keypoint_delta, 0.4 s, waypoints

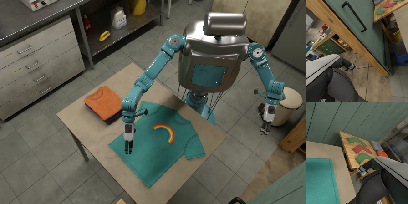R -88 1179 568, 0 100 0, -11 0 -99, 96, tips 15 -12 123, 21 106 124, 4 106 125. L 632 1162 679, 0 100 0, 11 0 99, 96, tips 15 12 123, 21 -106 124, 4 -106 125. Base. Camera 1381, 2 82 57, 100 -2 0

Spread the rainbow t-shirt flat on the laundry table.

R501500501499500499499499499 L500500500501500500501500500 B519467592
